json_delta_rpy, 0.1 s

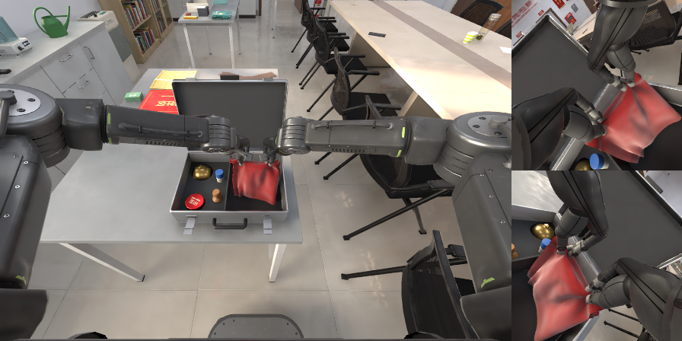R 566 -45 950, 1 0 -100, 93 36 1, 0, tips 13 31 106, 23 41 105, 7 43 107, -8 36 47, -18 35 43. L 566 41 953, 1 0 -100, -92 38 -1, 1, tips 12 -29 105, 18 -43 106, 3 -42 106, -8 -36 47, -18 -35 43. Base. Head 0 50. Camera 132 0 1422, 64 0 -77, 0 -100 0

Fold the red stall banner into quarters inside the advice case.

{"right": {"position": {"x": -5.2, "y": -0.4, "z": 12.2}}, "left": {"position": {"x": -6.3, "y": -0.3, "z": 11.4}, "grip": 0.00}}
